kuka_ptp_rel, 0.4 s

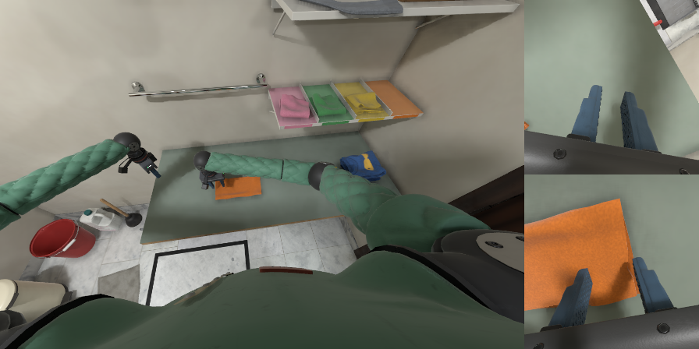R joints 48 11 -79 88 46 -95 73, 652 150 810, 0 -9 -100, 0 100 -9, 45. L joints 46 62 -65 101 70 -77 -14, 705 431 900, 0 -6 -100, 77 64 -4, 22. Torso joints 855. Base. Head -9 54. Camera 136 -4 1603, 57 -9 -82, -15 -99 1

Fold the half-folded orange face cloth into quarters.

R: PTP_REL {A1 -1.05, A2 -0.98, A3 -0.73, A4 -2.95, A5 -1.24, A6 1.68, A7 -0.90}
R: GRIP(44.3)
